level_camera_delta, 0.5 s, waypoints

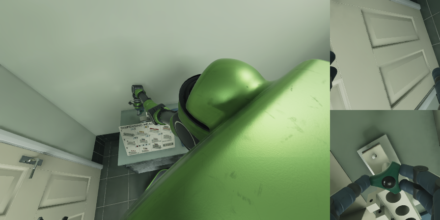R -220 843 570, 3 100 6, 15 -6 99, 36, tips 0 -27 145, 12 26 147, -12 27 146. L -570 805 -164, -65 71 28, 65 71 -27, 126, tips 0 75 145, 12 -74 147, -12 -74 147. Base. Head -52 55. Camera 1014, 0 82 57, 100 0 0

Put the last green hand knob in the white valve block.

R490506477495506501485t500515496i500487496m500489497 L500500500 B500500500 E500500
